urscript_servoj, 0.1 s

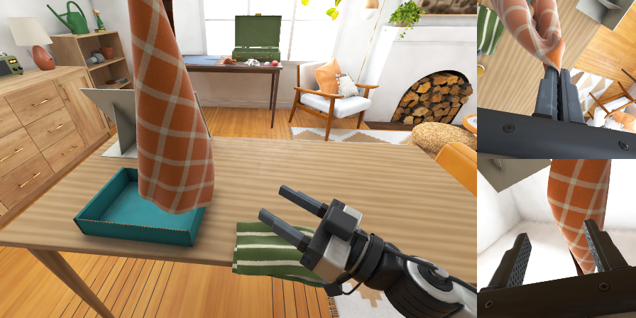R joints 19 55 -49 133 -35 -4 -97, 378 -33 218, 52 85 10, -85 52 0, 60. L joints 155 15 -119 53 131 -104 138, 455 150 586, 38 1 -93, 89 27 37, 2. Torso joints 379. Base. Head 6 36. Camera 127 8 489, 81 8 -58, 10 -100 0
servoj([0.3240, 0.9528, -0.8575, 2.3287, -0.6113, -0.0639, -1.6871]) # right
rq_move(116) # right
servoj([2.7049, 0.2688, -2.0720, 0.9323, 2.2840, -1.8096, 2.4097]) # left
rq_move(249) # left
set_torso([0.379])
set_base([0.000, 0.000, 0.0000])
set_head([0.0987, 0.6213])

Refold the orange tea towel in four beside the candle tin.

servoj([0.3464, 0.9480, -0.8513, 2.2901, -0.5996, 0.0001, -1.6737]) # right
servoj([2.7021, 0.2879, -2.0513, 0.9469, 2.2845, -1.8052, 2.3634]) # left
rq_move(255) # left
set_base([0.000, 0.000, 0.0002])
